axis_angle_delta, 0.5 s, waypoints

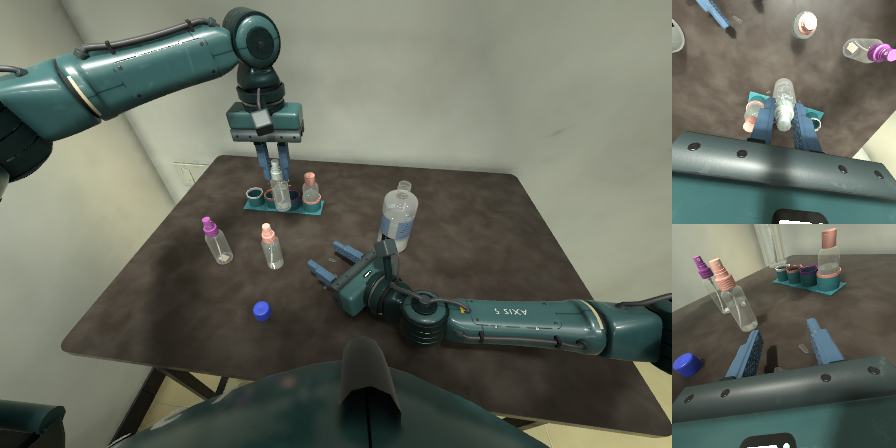R 424 53 34, 63 75 -21, 76 -65 0, 56. L 516 154 161, 0 0 -100, -4 100 0, 22. Base. Head 5 45. Camera 110 7 441, 70 6 -71, 9 -100 0

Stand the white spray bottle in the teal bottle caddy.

right position: 0.0 0.0 0.1
left position: 5.2 5.6 -0.6; rotation: 0.01 0.01 1.00 30.0; gripper: 0.0
